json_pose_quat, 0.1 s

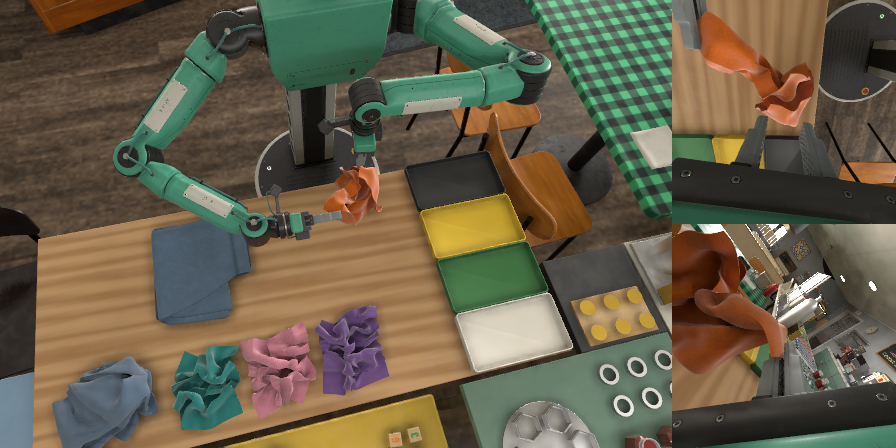R 556 -80 226, 3 100 -1, 43 0 90, 3. L 443 6 313, 0 0 -100, -98 17 0, 35. Base. Camera 1034 -239 1293, -39 13 -91, 25 97 3
{"right": {"position": [0.556, -0.080, 0.226], "rotation": [0.142, -0.166, -0.693, -0.687], "gripper": 0.003}, "left": {"position": [0.443, 0.006, 0.313], "rotation": [0.001, -0.642, 0.766, 0.001], "gripper": 0.035}, "base": [0.000, 0.000, 0.000]}

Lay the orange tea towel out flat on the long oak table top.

{"left": {"position": [0.442, 0.006, 0.313], "rotation": [0.004, -0.642, 0.766, -0.001], "gripper": 0.065}}
